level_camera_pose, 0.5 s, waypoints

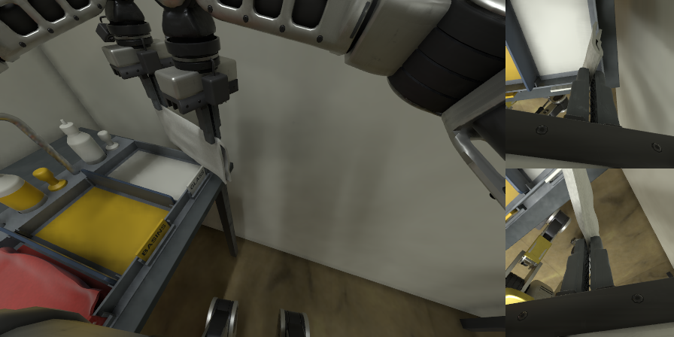R -78 193 276, 0 100 0, 65 0 76, 4. L -228 191 407, -1 100 -1, 65 1 76, 4. Base. Head 8 46. Camera 1220, 0 72 69, 100 0 0
R480548319500600500565500576004 L443548352499600499565501576004 B500500500 E500500

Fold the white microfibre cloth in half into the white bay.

R481548319500600500565500576000 L443548352499600500565501576000 B542500502
